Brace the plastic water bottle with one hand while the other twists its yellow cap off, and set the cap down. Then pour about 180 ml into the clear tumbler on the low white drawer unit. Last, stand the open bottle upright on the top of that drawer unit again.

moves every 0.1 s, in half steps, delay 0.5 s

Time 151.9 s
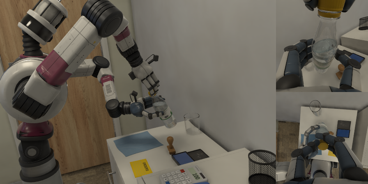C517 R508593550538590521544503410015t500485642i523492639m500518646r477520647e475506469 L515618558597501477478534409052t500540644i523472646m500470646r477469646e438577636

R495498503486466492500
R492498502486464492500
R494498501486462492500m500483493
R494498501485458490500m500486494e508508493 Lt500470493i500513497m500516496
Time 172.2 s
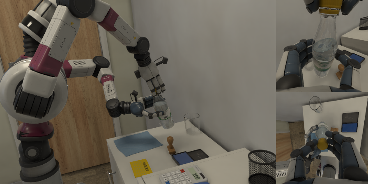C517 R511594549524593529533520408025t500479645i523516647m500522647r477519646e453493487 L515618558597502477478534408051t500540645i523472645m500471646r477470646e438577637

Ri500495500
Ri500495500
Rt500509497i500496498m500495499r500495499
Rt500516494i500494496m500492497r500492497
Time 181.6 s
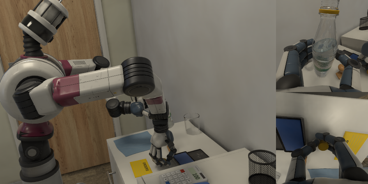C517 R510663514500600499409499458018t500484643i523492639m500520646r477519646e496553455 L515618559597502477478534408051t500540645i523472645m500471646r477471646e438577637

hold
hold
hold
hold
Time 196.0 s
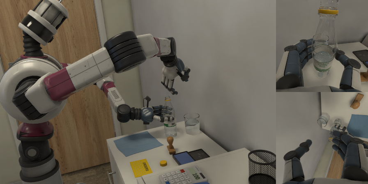C517 R536590551524581553415544471058t500462645i523537647m500537647r477537646e490532448 L525641585598517503503500400051t500539645i523472646m500471646r477470646e432587639

hold
L500500500t500482497i500509498m500510498r500510498
Lt500498500i500501500m500501500r500501500
Lt500501500i500499500m500499500r500499500
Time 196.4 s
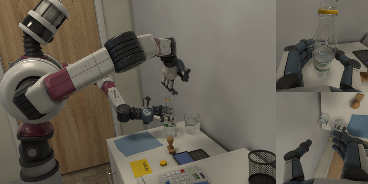C517 R536590551524581553415544471058t500462645i523537647m500537647r477537646e490532448 L525640585598518503503500400051t500539645i523472646m500471646r477470646e432587639

Lt500502500i500498500m500498500r500498500
Lt500502500i500497500m500497500r500497500
Lt500506500i500490500m500490500r500490500
Lt500515500i500479500m500480500r500480500
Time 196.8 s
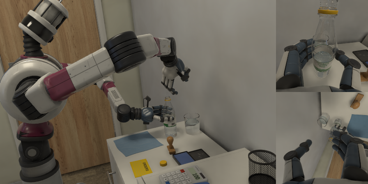C517 R536590551524581553415544471058t500462645i523537647m500537647r477537646e490532448 L525640585598518503503500400051t500540645i523471646m500470647r477470647e432587639

Lt500515500
Lt500508500r500489500
Lt500501500
Lt500498500i500499500
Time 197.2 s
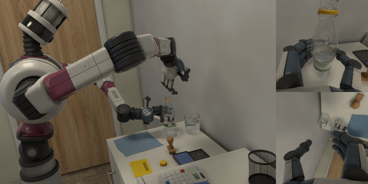C517 R536590551524581553415544471058t500462645i523537647m500537647r477537646e490532448 L525640585598518503503500400061t500544645i523466647m500466647r477465647e432587639

hold
L492498498
L476492498
L458486499
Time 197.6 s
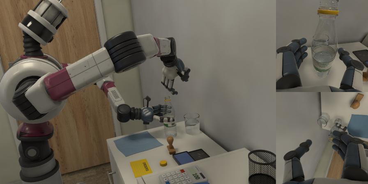C517 R536590551524581553415544471058t500462645i523537647m500537647r477537646e490532448 L525640585598518503503500400089t500556645i523449647m500449647r477448647e432587639

L441480498498500501500
L432470499500500507500
L431454497499500517500
L442442497496498525500
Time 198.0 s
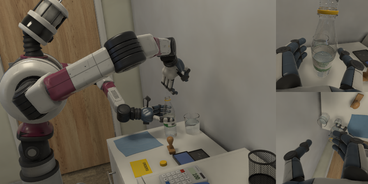C517 R536590551524581553415544471058t500462645i523537647m500537647r477537646e490532448 L523640585598518503503500400088t500554645i523448647m500448647r477448647e431587640

L462438499498498532500
L484440500498500536500
L500442500496500537500
L503442501497500534500e498422504
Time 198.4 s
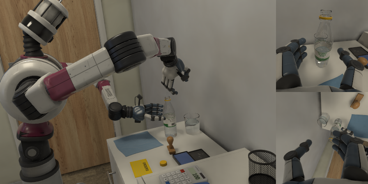C517 R536590551524581553415544471058t500462645i523537647m500537647r477537646e490532448 L509633584597524503503500400088t500554645i523448647m500448647r477448647e425582647

L496442500498500532500e492430502
L481450500497500527500e489440502
L469464495497500518500
L470480497499500510500
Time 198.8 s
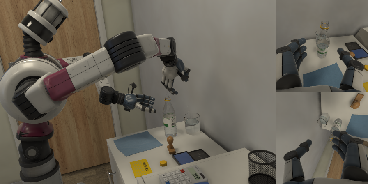C517 R536590551524581553415544471058t500462645i523537647m500537647r477537646e490532448 L504622584590544503504499400088t500554645i523448647m500448647r477448647e423565650

L484490500500500504500
L496498500
hold
hold
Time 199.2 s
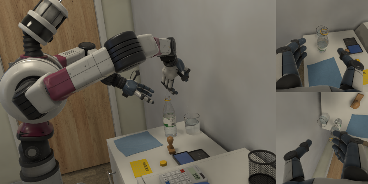C517 R536590551524581553415544471058t500462645i523537647m500537647r477537646e490532448 L501611584579562502505497400088t500554645i523448647m500448647r477448647e421553651

hold
hold
hold
hold
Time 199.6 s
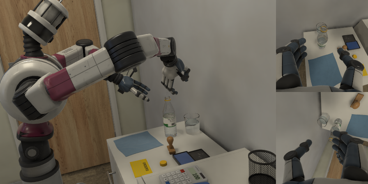C517 R536590551524581553415544471058t500462645i523537647m500537647r477537646e490532448 L498610584577564502505497400088t500554645i523448647m500448647r477448647e420552651

hold
hold
hold
hold
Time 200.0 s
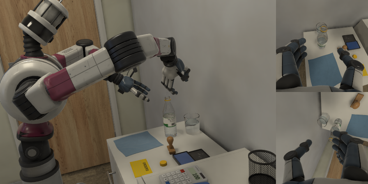C517 R536590551524581553415544471058t500462645i523537647m500537647r477537646e490532448 L498610584577564502505497400088t500554645i523448647m500448647r477448647e420552651

hold
hold
hold
hold
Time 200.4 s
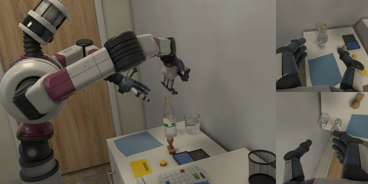C517 R536590551524581553415544471058t500462645i523537647m500537647r477537646e490532448 L498610584577564502505497400088t500554645i523448647m500448647r477448647e420552651

hold
hold
hold
hold
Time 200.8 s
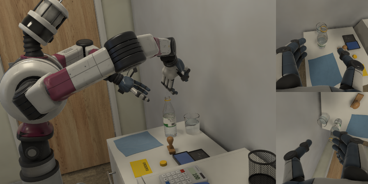C517 R536590551524581553415544471058t500462645i523537647m500537647r477537646e490532448 L498610584577564502505497400088t500554645i523448647m500448647r477448647e420552651

hold
hold
hold
hold
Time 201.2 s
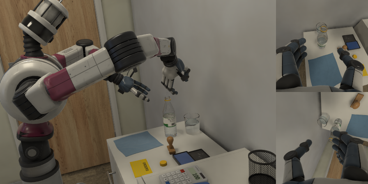C517 R536590551524581553415544471058t500462645i523537647m500537647r477537646e490532448 L498610584577564502505497400088t500554645i523448647m500448647r477448647e420552651

done
